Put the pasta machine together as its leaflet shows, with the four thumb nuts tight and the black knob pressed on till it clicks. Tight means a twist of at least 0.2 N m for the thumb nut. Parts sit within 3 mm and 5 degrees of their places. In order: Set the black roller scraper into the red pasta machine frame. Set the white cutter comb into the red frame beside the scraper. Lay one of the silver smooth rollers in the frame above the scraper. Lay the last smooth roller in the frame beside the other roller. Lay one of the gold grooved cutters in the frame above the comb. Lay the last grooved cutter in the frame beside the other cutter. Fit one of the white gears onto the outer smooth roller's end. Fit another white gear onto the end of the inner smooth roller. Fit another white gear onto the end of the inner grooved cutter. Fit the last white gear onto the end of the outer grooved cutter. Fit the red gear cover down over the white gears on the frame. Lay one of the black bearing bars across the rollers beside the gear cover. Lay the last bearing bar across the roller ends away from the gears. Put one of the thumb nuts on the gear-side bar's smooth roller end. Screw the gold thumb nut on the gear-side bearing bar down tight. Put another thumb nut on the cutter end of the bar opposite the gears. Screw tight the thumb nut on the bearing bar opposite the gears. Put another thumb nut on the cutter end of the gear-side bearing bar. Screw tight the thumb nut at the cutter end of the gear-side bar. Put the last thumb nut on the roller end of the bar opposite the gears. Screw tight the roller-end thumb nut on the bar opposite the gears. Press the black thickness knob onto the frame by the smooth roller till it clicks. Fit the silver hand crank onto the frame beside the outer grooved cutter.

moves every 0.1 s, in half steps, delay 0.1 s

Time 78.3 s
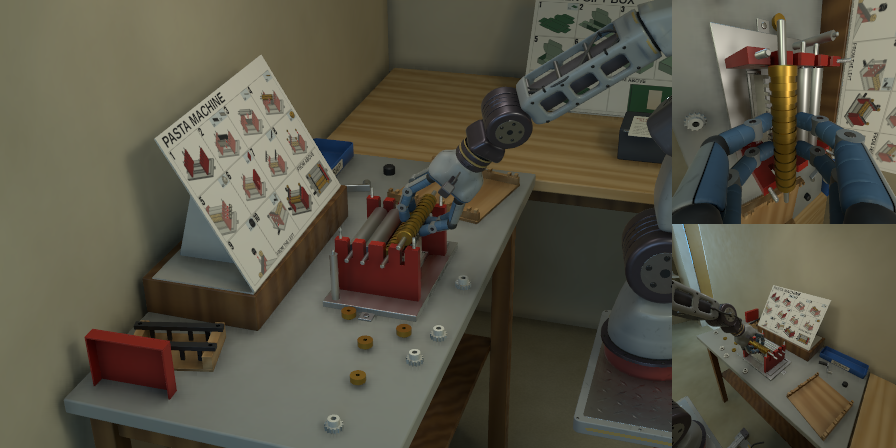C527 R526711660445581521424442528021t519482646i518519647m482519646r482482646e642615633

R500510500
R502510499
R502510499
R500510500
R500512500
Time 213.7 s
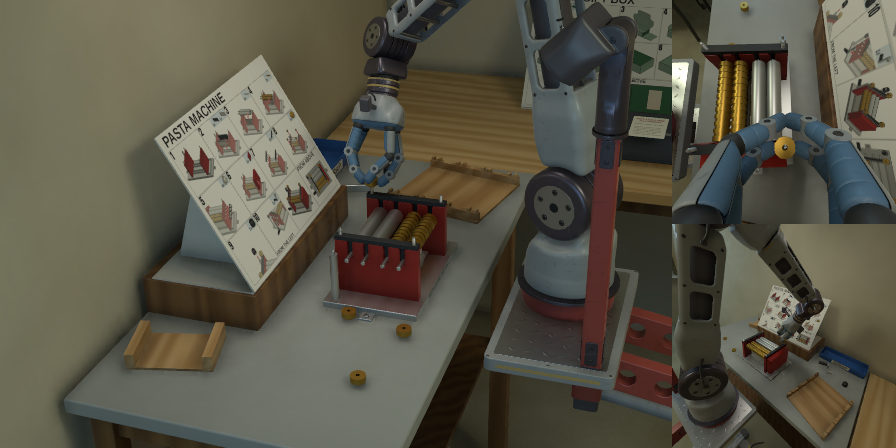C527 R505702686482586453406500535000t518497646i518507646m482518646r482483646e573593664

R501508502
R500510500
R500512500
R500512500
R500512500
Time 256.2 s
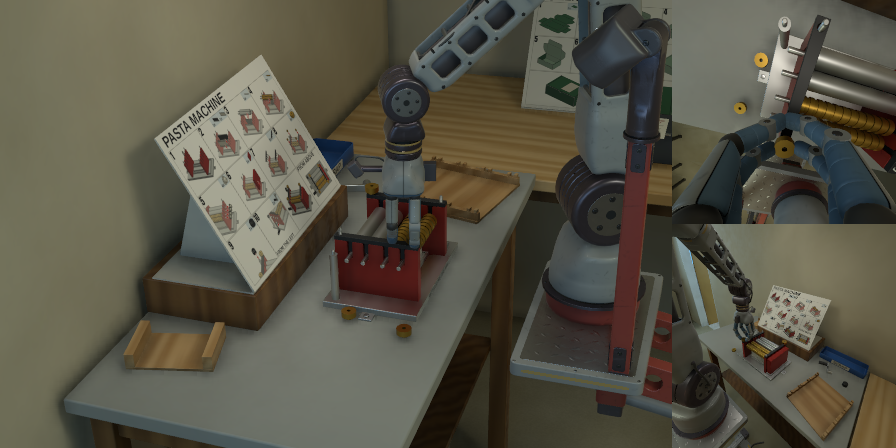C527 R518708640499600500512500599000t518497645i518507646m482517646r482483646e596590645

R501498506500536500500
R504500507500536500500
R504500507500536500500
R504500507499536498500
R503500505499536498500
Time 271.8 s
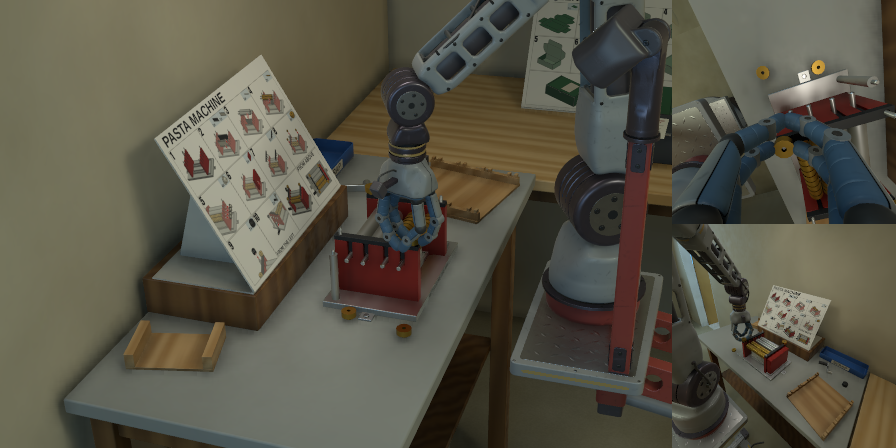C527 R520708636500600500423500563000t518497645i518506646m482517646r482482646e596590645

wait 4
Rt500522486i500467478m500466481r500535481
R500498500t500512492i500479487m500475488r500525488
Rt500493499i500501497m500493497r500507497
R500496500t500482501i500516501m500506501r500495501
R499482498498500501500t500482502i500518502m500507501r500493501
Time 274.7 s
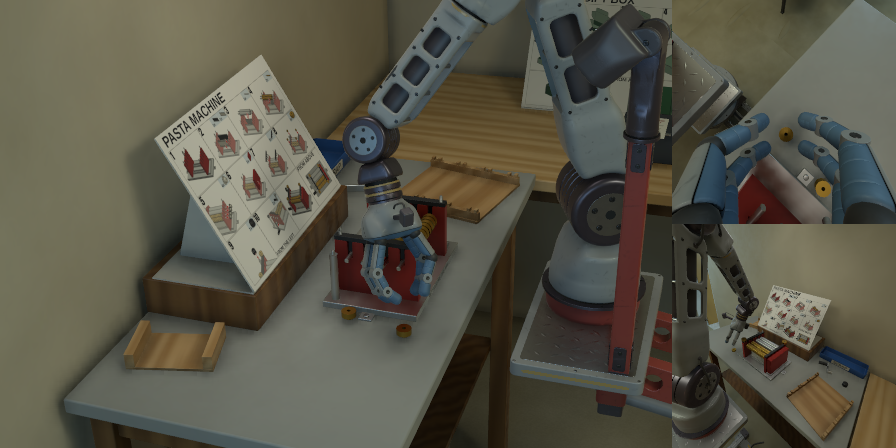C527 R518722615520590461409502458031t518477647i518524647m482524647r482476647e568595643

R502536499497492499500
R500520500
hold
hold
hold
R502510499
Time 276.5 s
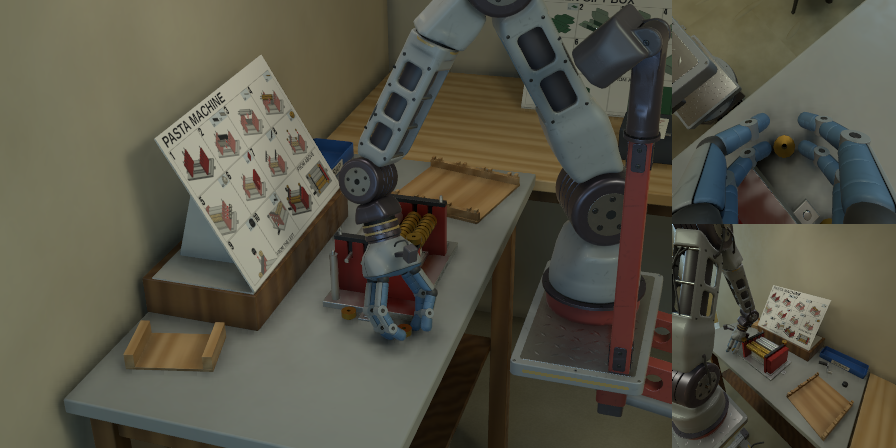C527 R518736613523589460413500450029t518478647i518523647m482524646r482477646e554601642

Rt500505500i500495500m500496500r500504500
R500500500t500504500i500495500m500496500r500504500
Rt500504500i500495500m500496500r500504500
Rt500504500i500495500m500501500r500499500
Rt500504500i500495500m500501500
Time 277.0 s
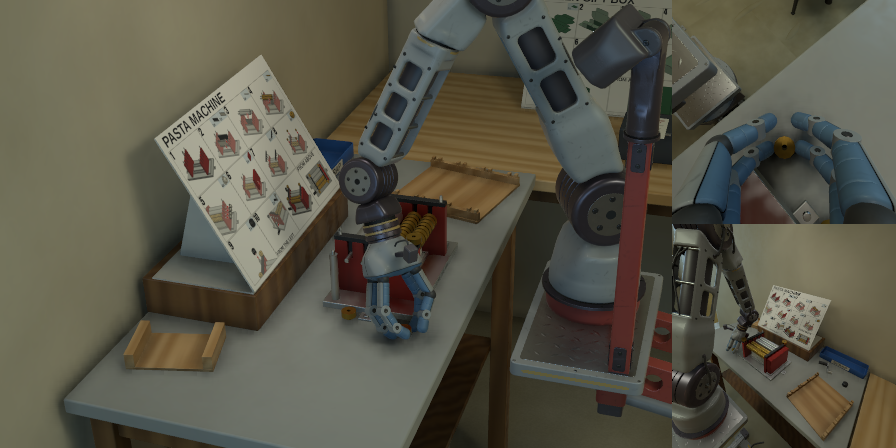C527 R518736613523589459413500450013t518486646i518515647m482520647r482481647e554601642

Rt500504500i500495500
Rt500504500i500495500
Rt500504500i500495500
Rt500504500i500495500
Rt500504500i500495500
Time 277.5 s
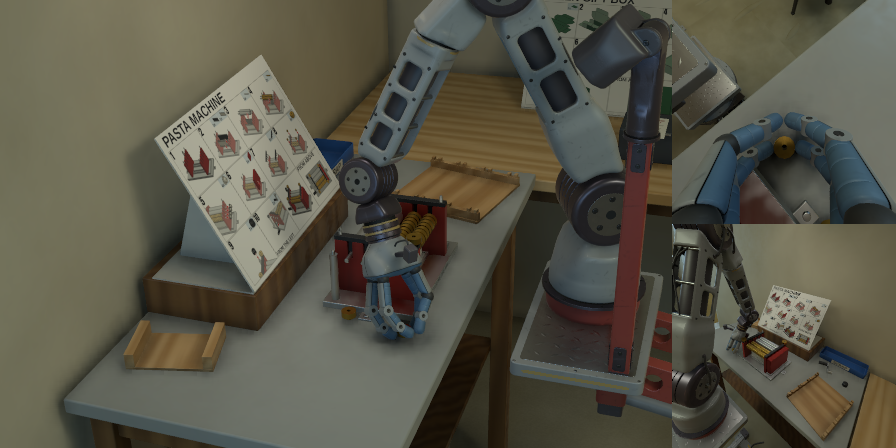C527 R518736613523589459413500450000t518492646i518508647m482521647r482480646e554601642

Rt500502499i500496498m500495499r500504499
Rt500506497i500489495m500488497r500511497
Rt500511494i500483491m500481493r500518494
Rt500513494i500480490m500479492r500520493
Rt500513494i500481490
hold
R500496500m500481492r500519492
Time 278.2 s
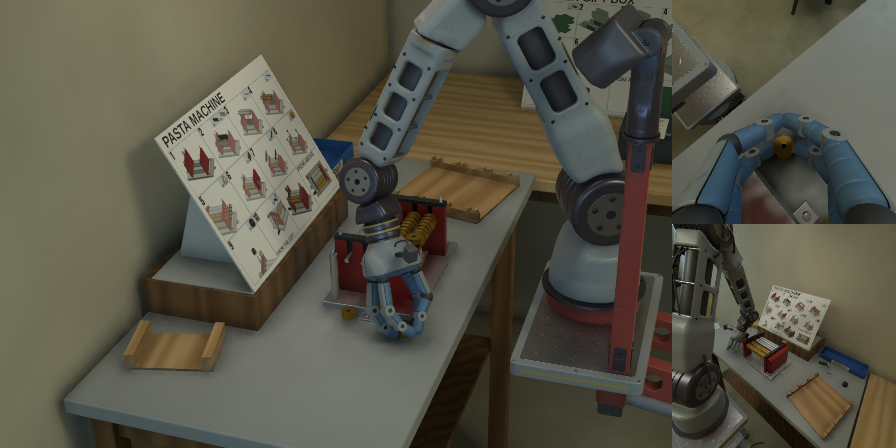C527 R518736613523588459413500450000t518494646i518505646m482517646r482482646e554601642

R500480500
R500460500500502500500
R500436500500508500500
R503420501500514500500
R503406501500520500500
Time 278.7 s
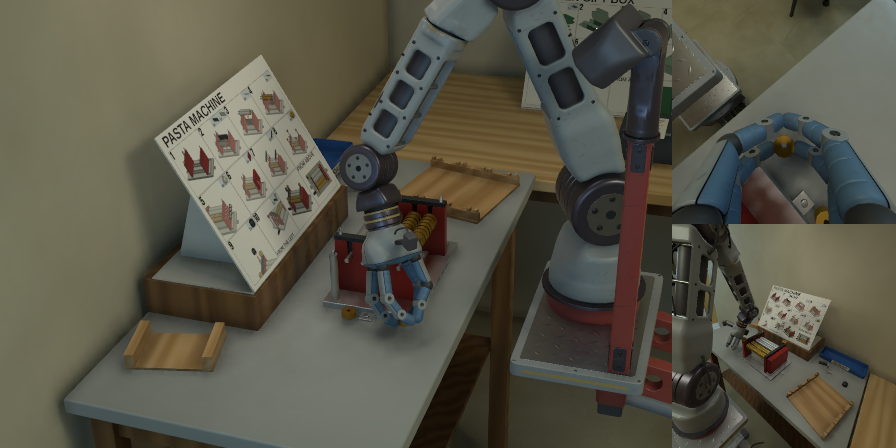C527 R518727613521589459411500454000t518494646i518505646m482517646r482482646e566596643

R503400505499524498500
R507400521499530498500
R512408541498532501500
R520426562498534501500
R523446581499532498500
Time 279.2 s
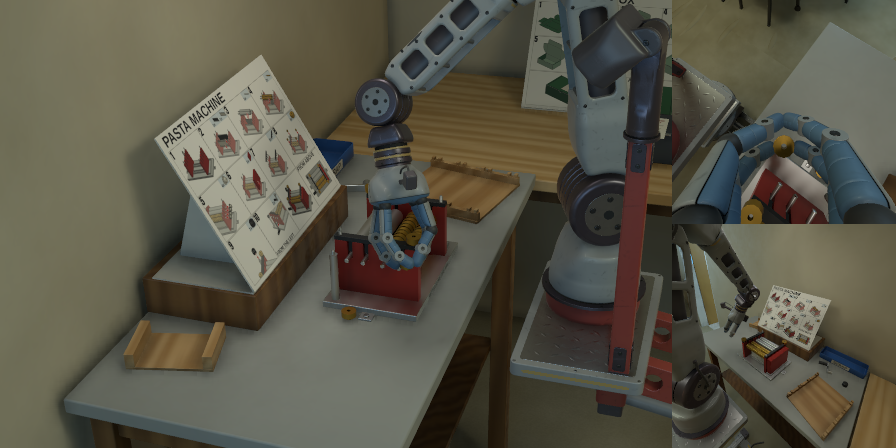C527 R520704617511588455403499474000t518494646i518505646m482517646r482482646e588591645

R528462592501530497500
R528472597502528499500
R529478599500528500500
R530482600500528500500
R530484600502528499500
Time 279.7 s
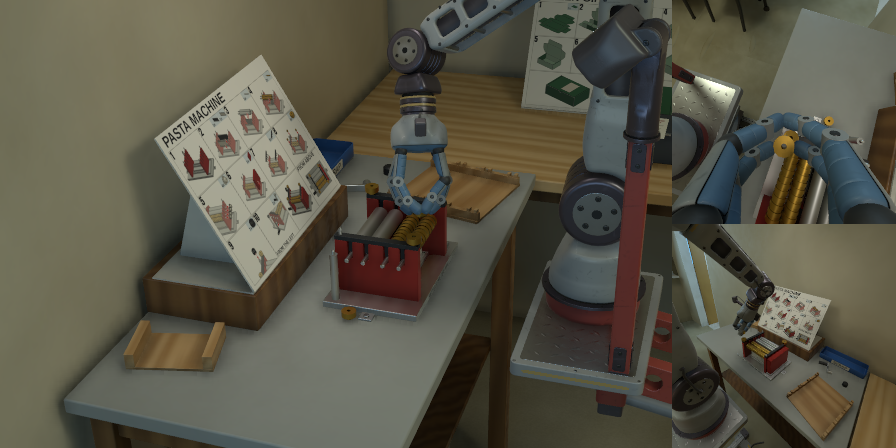C527 R527693643497588452400499505000t518494646i518505646m482517646r482482646e606591643

R530486600502528499500
R527494600502528499500
R526508593502528499500
R517534562501524497500
R508556526502516499500
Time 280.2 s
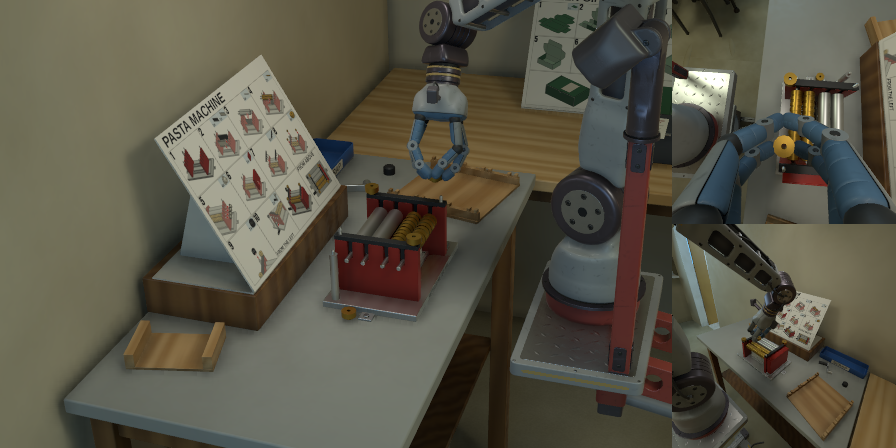C527 R533691666486588454404499528000t518494646i518505646m482517646r482482646e605591641

R500556504502508499500
R500540500
R500522500
hold
hold
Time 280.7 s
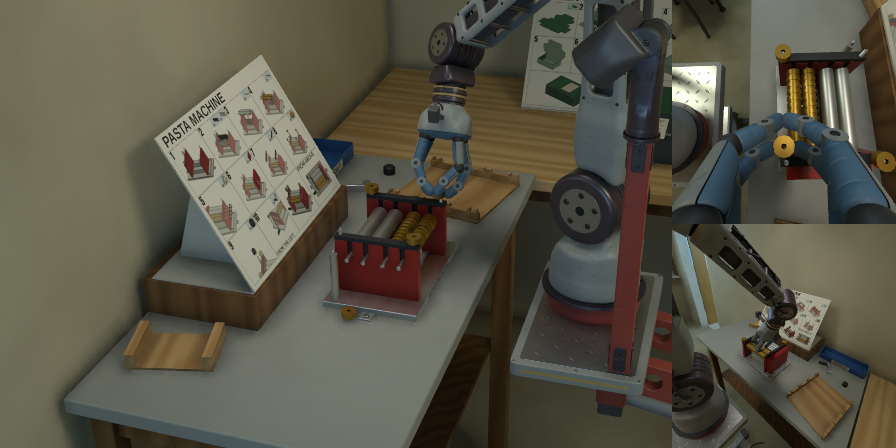C527 R534702669483588455406500535000t518494646i518505646m482517646r482482646e600590645

hold
R500500504
R502500508
R502498512498500501500
R502498512497500502500
R502500512496500500500
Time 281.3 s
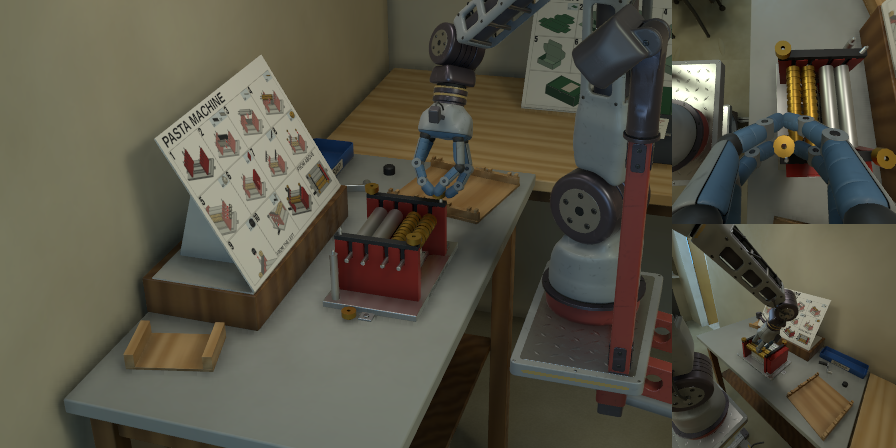C527 R534702671483588455406499535000t518494646i518505646m482517646r482482646e599590646

R502500511496500500500
R502500512
R504500511
R504502511
R504502511
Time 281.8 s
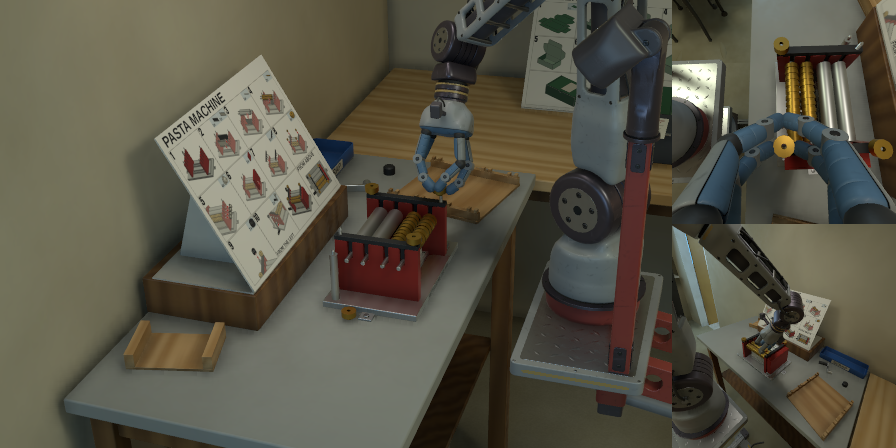C527 R535702674482586453406500535000t518494646i518505646m482517646r482482646e597590648

R503502510
R501504506
R500508504
R501510502
R500510500
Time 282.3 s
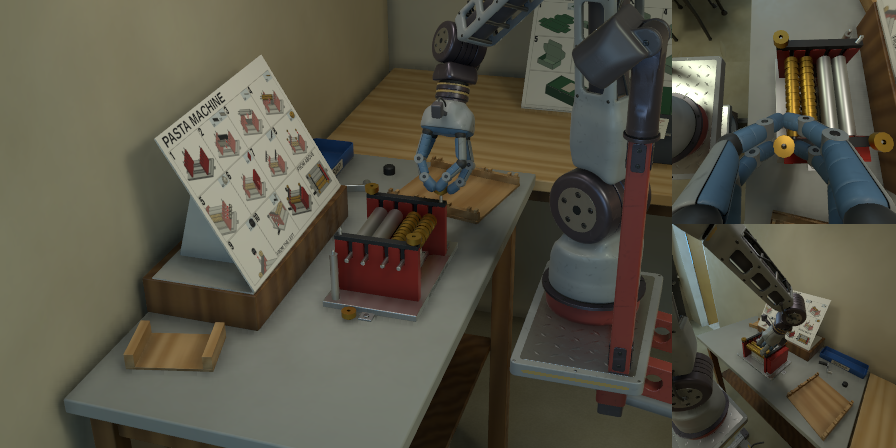C527 R536703675482586453406500535000t518494646i518505646m482517646r482482646e596590649

R500512500
R500512500
R502512499
R502510499
R500498500r500518493
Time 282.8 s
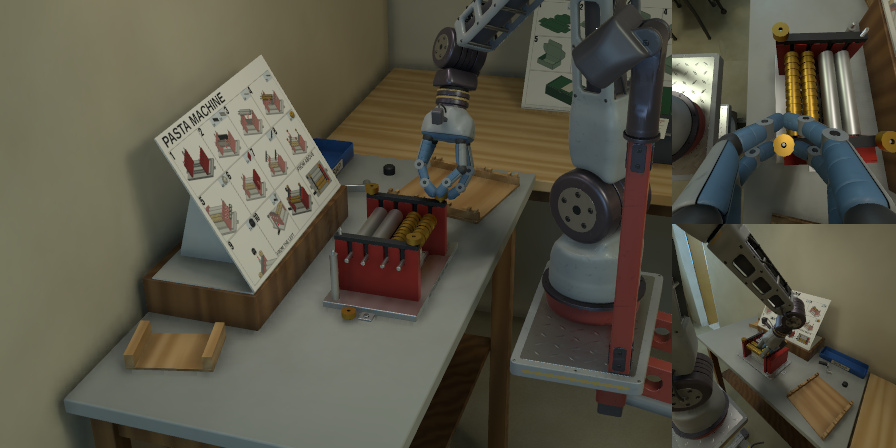C527 R536706676482586453406500535000t518494646i518505646m482516646r482483645e595591651

R499496498
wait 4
R500500500
hold
hold
hold
R500500500
hold
hold
hold
Rt500512494i500482490m500483493
Rt500505497i500491494m500489496r500512496
Rt500492500i500506499m500498500r500503500
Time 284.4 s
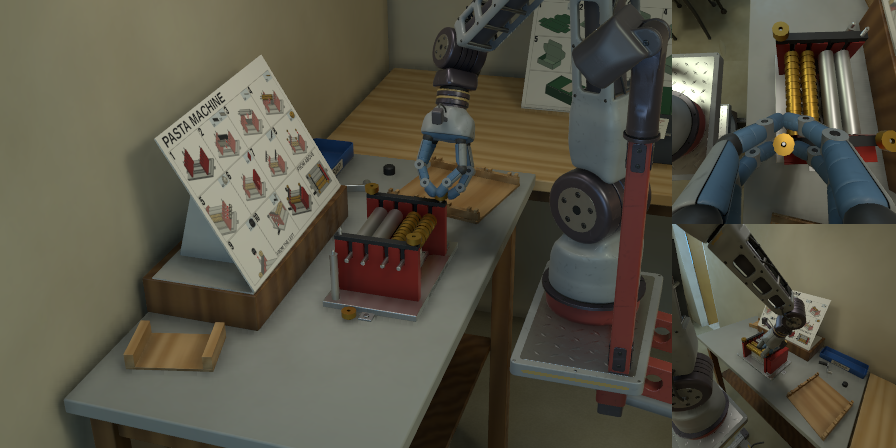C527 R536706676482586453406500535000t518494646i518505646m482516646r482483646e595591651

Rt500485501i500515501m500505501r500497501
Rt500486501i500515502m500505501r500496501
Ri500511501m500505500r500496500
Rm500502500
Rr500499500
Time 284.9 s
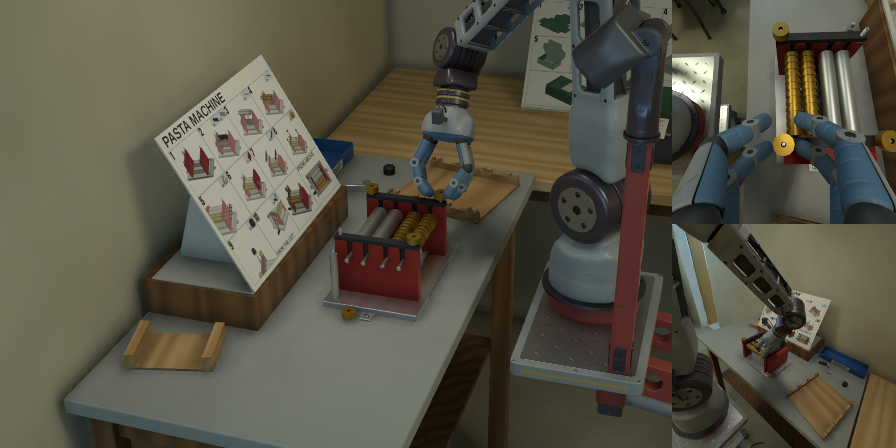C527 R536705676482586453406500535025t518479647i518520647m482522647r482478647e595591651

R499500494r500501500
R490498471503500498500r500501500
R493498456505500497500
R526498476506498499500
R551500517
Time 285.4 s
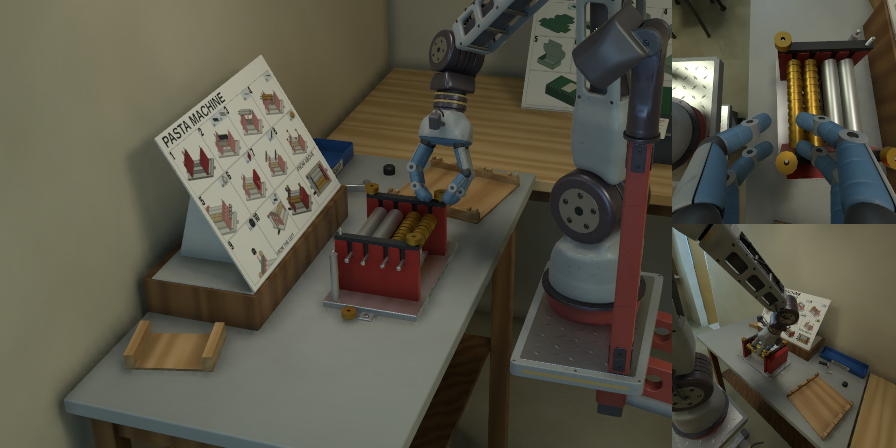C527 R537705670484588456406500534026t518479647i518521646m482522647r482479647e599590646

R530500564500500500500m500499500
R490502579m500486497
R448502534m500483497
R429500469m500495499
R460500419m500500501
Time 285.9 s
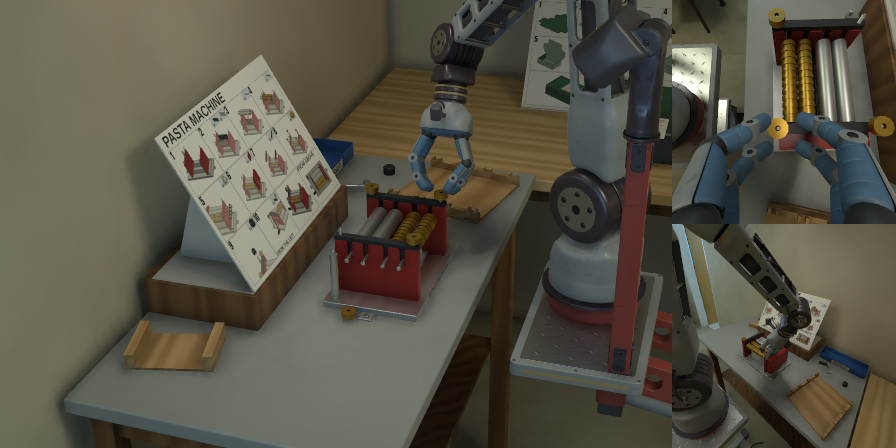C527 R534705680484588455406500534026t518479647i518521646m482520646r482478647e594591653

R507498411m500502500r500509499
R553500465r500514498
R570500534m500501500r500504499
R539500579r500501500
R494502586m500490498r500499500
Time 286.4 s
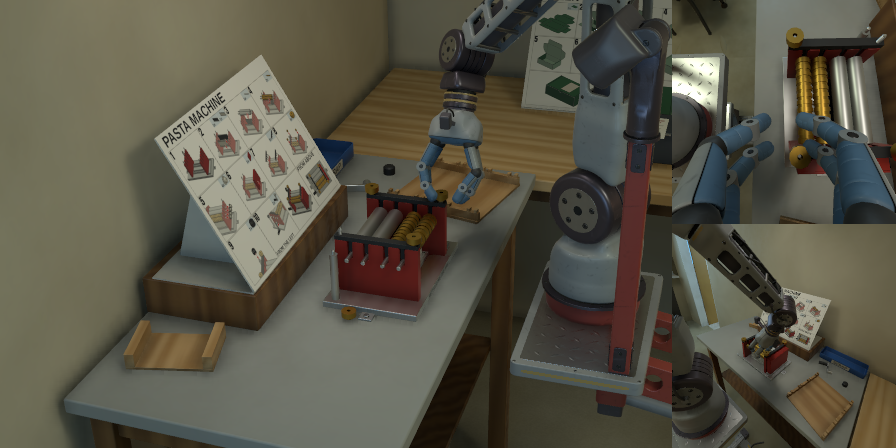C527 R540705675483588455406499534026t518479647i518521646m482534649r482480646e598590647

R447502537m500484497
R429500469m500495499
R460500419m500499500
R507500411m500501500r500509499
R554500465r500514498
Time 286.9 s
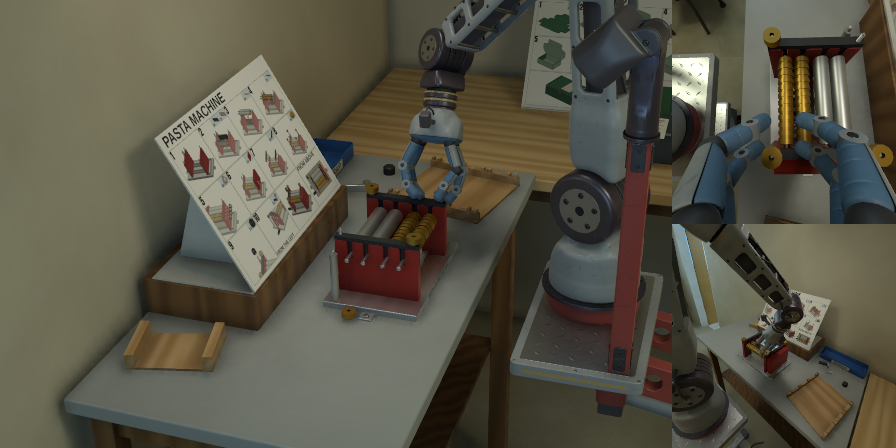C527 R531705671485588456406501534026t518479647i518521646m482520647r482473647e594591651

R571500531r500504499
R539500579r500501500
R493502589m500490498
R449502536m500484497
R429500469m500495499
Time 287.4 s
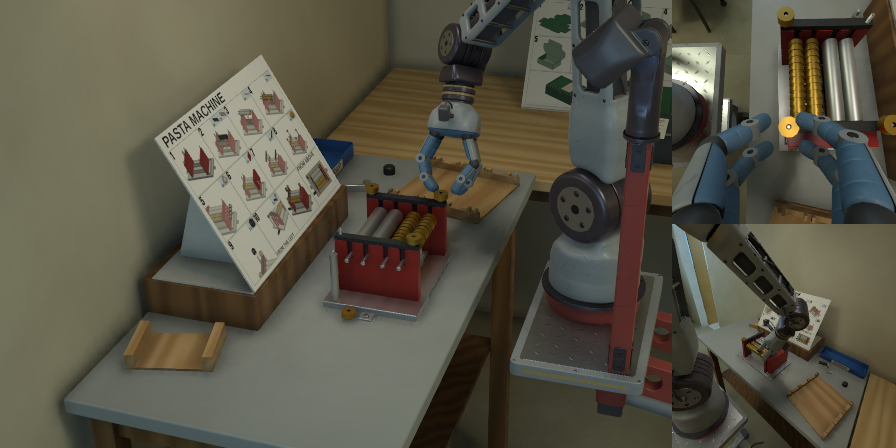C527 R538705681484588455406500534026t518479647i518521646m482523647r482479646e595591651

R460500419m500499500
R505500412m500501500
R553500465r500514497
R571500531r500504499
R539500579
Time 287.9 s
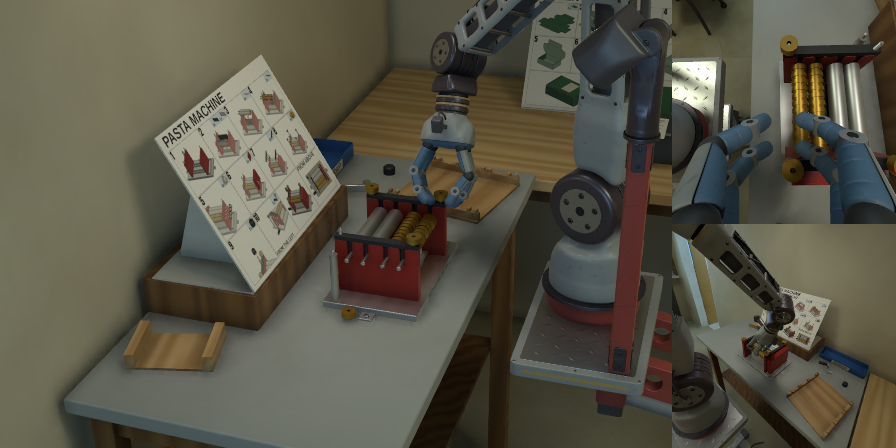C527 R539705670483588456406500534026t518479647i518521646m482531649r482480646e600590645

R492502587m500490498r500499501
R449502536m500484497
R429500469m500495499
R460500419m500499500
R507500411
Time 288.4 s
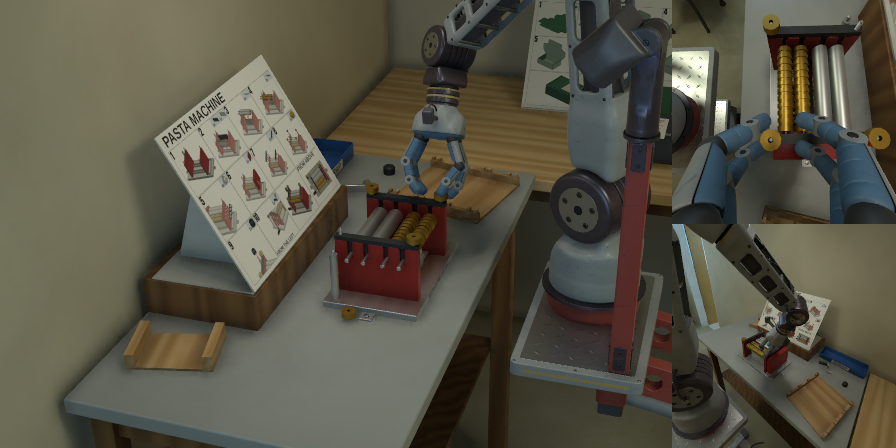C527 R531706674485588456406501534026t518479647i518521646m482520646r482468649e594591651

R553500465r500514497
R571500531m500501500r500504499
R539500579
R493502589m500490498r500499500
R447502537m500483497
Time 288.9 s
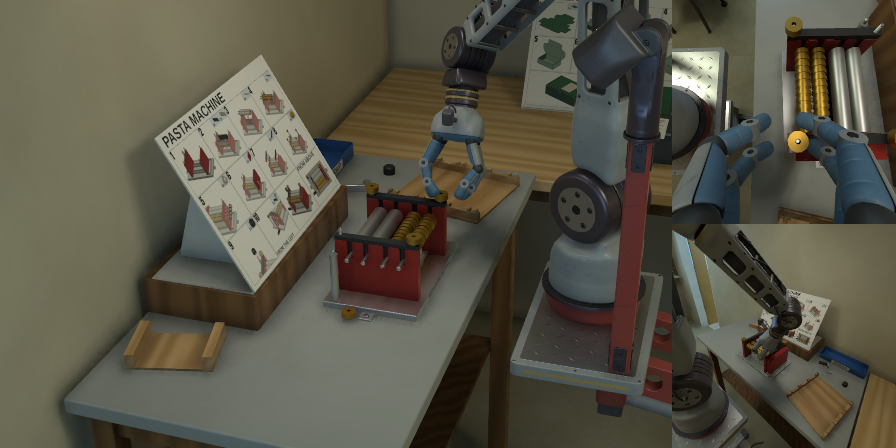C527 R539706680483588455406500534026t518479647i518521646m482525647r482479646e595591651

R429500469m500495499
R460500419m500499500
R507500411m500501500r500510499
R554500465r500514498
R571500531m500501500r500504499
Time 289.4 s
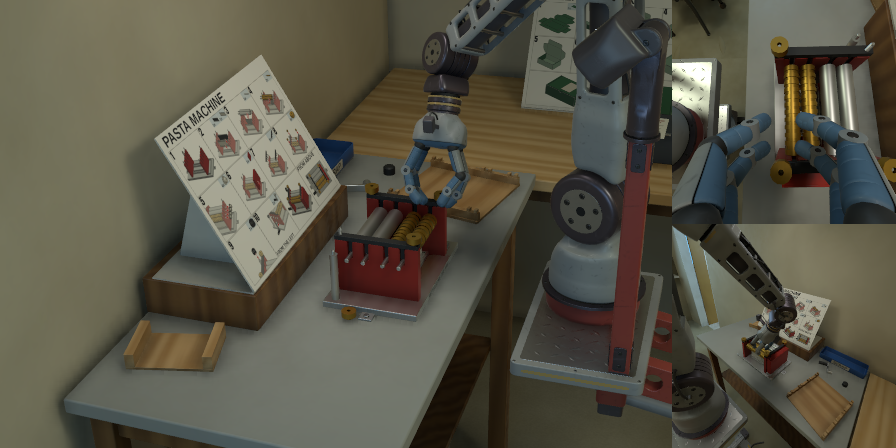C527 R534706667485588456406500534026t518479647i518521646m482520647r482477647e597590648

R539500579
R492502587m500490498r500499500
R447502537m500483496
R429500469m500495499
R461500421m500499500
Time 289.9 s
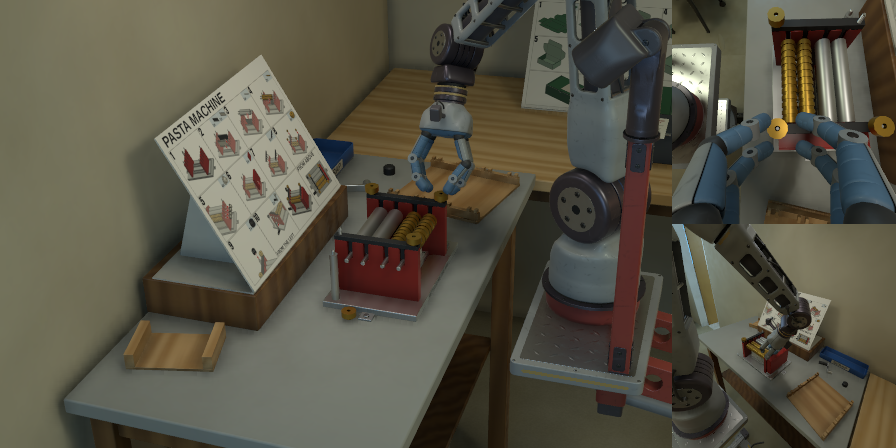C527 R533706678485588455406501534026t518479647i518521646m482520646r482469648e593591653

R508500413m500501501r500510499
R554500465m500501500r500514498
R571500531r500504499
R539500579r500501500
R492502587r500499500
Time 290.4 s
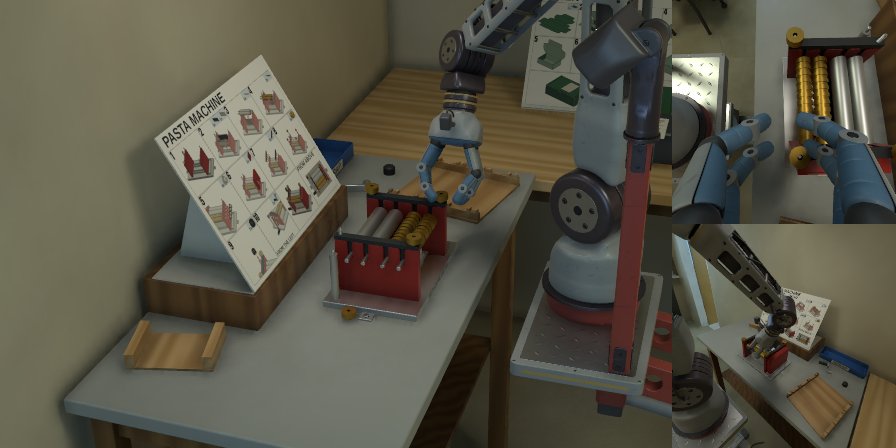C527 R540705675483588455406499534026t518479647i518521646m482534649r482480646e598590647

R447502537m500484497
R429500469m500495499
R461500421m500499500
R508500413r500510499
R554500465r500514498
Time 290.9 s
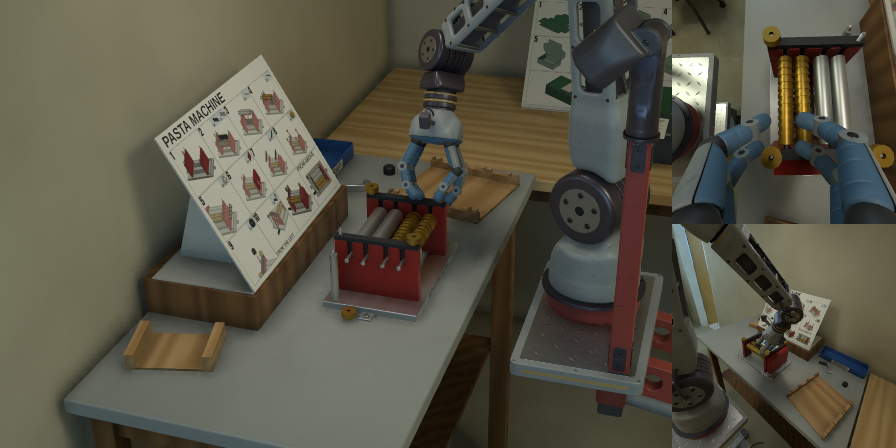C527 R531706671485588456406501534026t518479647i518521646m482520646r482473647e594591651

R571500531r500504499
R539500579r500501500
R493502589
R447502537m500484497
R429500469m500495499
